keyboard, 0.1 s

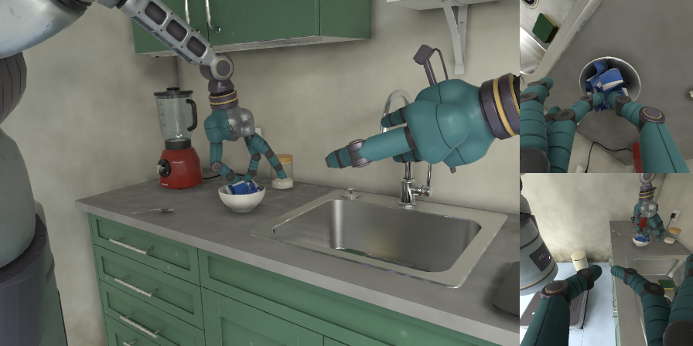R 148 149 732, -72 35 60, 63 0 77, 19, tips 0 -25 232, 37 164 207, 0 22 235, -37 164 206. L -75 319 1300, 14 97 18, -98 16 -15, 1, tips 0 16 232, 37 -125 232, 0 -13 236, -37 -125 232. Camera 1332, -1 23 97, 100 4 0

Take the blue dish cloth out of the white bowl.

L> a1 r15 s1 i2 q1 l2 x1
